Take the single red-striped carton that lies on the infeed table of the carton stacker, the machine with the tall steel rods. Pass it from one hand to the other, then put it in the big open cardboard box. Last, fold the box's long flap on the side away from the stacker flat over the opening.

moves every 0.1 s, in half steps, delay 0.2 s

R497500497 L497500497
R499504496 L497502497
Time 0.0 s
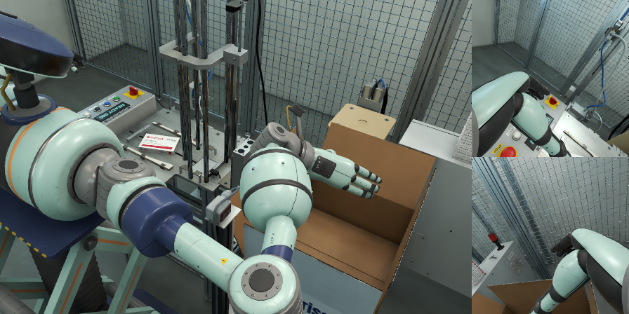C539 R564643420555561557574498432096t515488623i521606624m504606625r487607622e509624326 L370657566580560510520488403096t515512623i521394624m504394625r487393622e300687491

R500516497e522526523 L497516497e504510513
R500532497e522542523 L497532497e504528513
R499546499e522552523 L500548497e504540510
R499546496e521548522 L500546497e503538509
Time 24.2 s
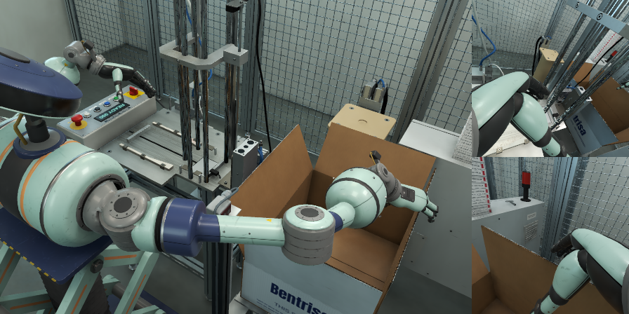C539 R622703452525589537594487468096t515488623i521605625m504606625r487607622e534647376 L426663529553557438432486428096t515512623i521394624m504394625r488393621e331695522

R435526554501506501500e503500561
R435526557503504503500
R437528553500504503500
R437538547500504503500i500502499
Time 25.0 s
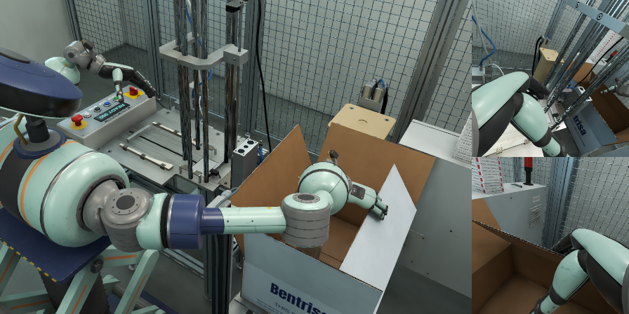C539 R599721472526589537591491460096t515488623i521604625m504607625r487607622e535651389 L426663529553557438432486428096t515512623i521394624m504394625r488393621e331695522

R467560518e492532561
R474554508501502501500
R482544504501502501500
R487540501
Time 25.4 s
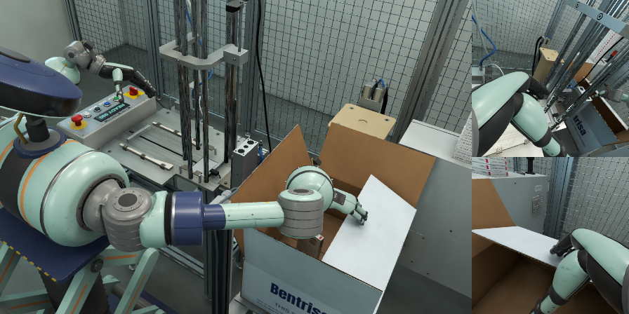C539 R590735478525590537590492457096t515488623i521601626m504607625r487607622e534656398 L426663529553557438432486428096t515512623i521394624m504394625r488393621e330695522

R490538501
R492534500501502501500
R494520497
hold
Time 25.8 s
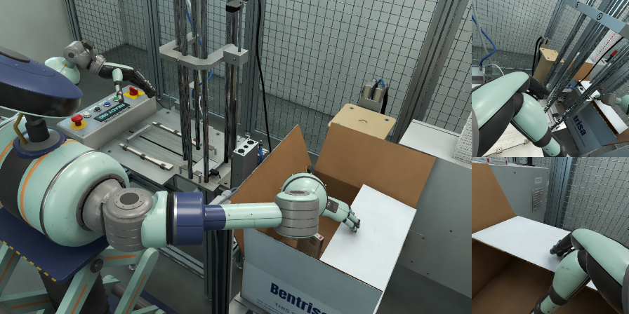C539 R587744480525590537590493456096t515488623i521601626m504607625r487607622e533661401 L426663529553557438432486428096t515512623i521394624m504394625r488393621e330695522

hold
hold
R499498499
hold
hold
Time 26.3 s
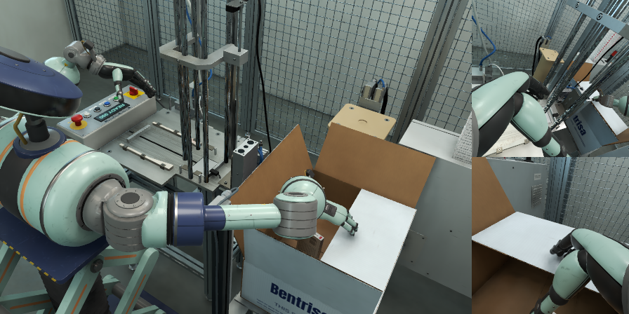C539 R587747480525589537589494456096t515488623i521601626m504607625r487607622e533662402 L426663529553557438432486428096t515512623i521394624m504394625r488393621e330695522

hold
R497476497
R496452496e500478508
R493432490
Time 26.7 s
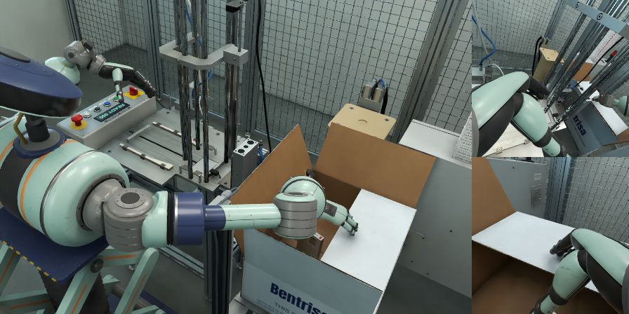C539 R587747480525590537589494456096t515488623i521601626m504607625r487607622e533662402 L426663529553557438432486428096t515512623i521394624m504394625r488393621e330695522

R489420483
R482412473
R479408467
R478410466e501464469
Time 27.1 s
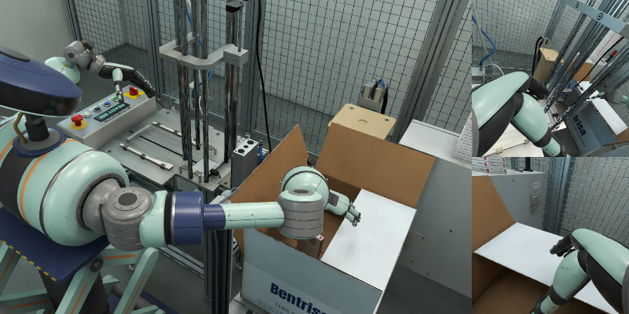C539 R585734478525589537589494456096t515488623i521601626m504607625r487607622e534655397 L426663529553557438432486428096t515512623i521394624m504394625r488393621e330695522

R478416466
R482434473
R488452481
R493474490
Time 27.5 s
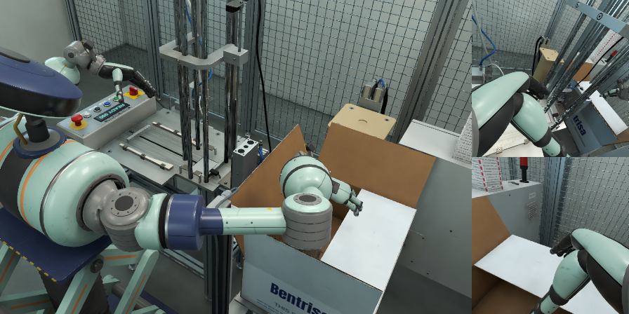C539 R581714471525589537589494456096t515488623i521601626m504607625r487607622e534648385 L426663529553557438432486428096t515512623i521394624m504394625r488393621e330695522

hold
hold
hold
hold
hold
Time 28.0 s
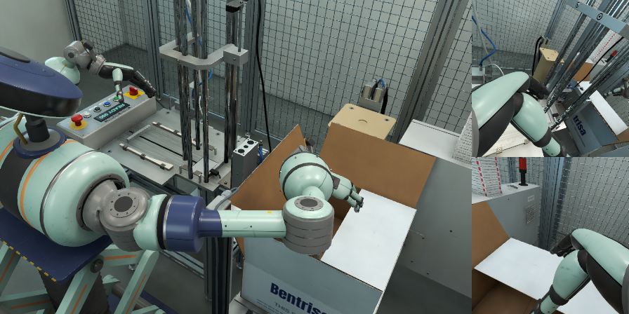C539 R580709469525590537589494456096t515488623i521601626m504607625r487607622e534646381 L426663529553557438432486428096t515512623i521394624m504394625r488393621e330695522

R497500497
hold
hold
R499498496
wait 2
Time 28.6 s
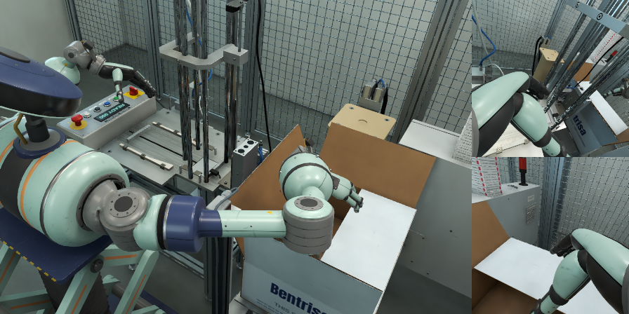C539 R580710469525590537589494456096t515488623i521601626m504607625r487607622e534646381 L426663529553557438432486428096t515512623i521394624m504394625r488393621e330695522

hold
hold
hold
hold
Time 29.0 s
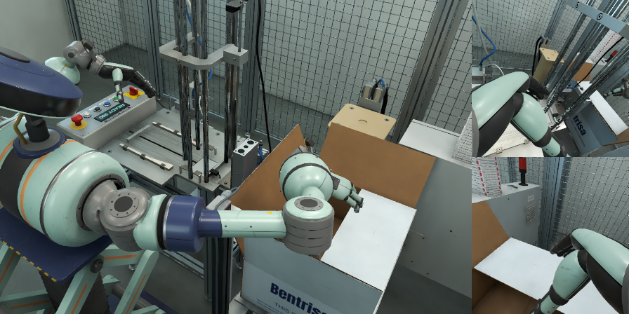C539 R580710469525590537589494456096t515488623i521602626m504607625r487607622e534646380 L426663529553557438432486428096t515512623i521394624m504394625r488393621e330695522

hold
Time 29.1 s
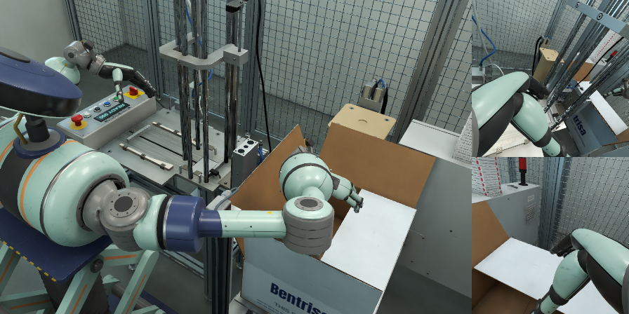C539 R580710469525590537589494456096t515488623i521602626m504607625r487607622e534646380 L426663529553557438432486428096t515512623i521394624m504394625r488393621e330695522

hold
hold
hold
hold
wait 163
done
